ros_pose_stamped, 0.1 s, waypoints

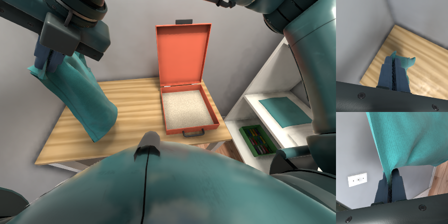R 325 185 425, 7 77 -64, 30 -63 -72, 3. L 598 298 511, 37 45 -81, 34 -88 -34, 3. Base. Camera 103 -10 534, 60 -8 -80, -13 -99 0
right_pose: {position: {x: 0.3252, y: 0.1850, z: 0.4248}, orientation: {x: -0.897, y: -0.121, z: -0.095, w: 0.415}}
right_gripper: {position: 0.0030}
left_pose: {position: {x: 0.5982, y: 0.2975, z: 0.5114}, orientation: {x: -0.943, y: -0.129, z: -0.225, w: 0.209}}
left_gripper: {position: 0.0032}
base: {forward: 0.0000, left: 0.0000, turn_left: 0.000}

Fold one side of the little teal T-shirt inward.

right_pose: {position: {x: 0.3156, y: 0.1934, z: 0.4511}, orientation: {x: -0.897, y: -0.102, z: -0.087, w: 0.422}}
right_gripper: {position: 0.0052}
left_pose: {position: {x: 0.5996, y: 0.3056, z: 0.5126}, orientation: {x: -0.941, y: -0.112, z: -0.221, w: 0.229}}
left_gripper: {position: 0.0000}
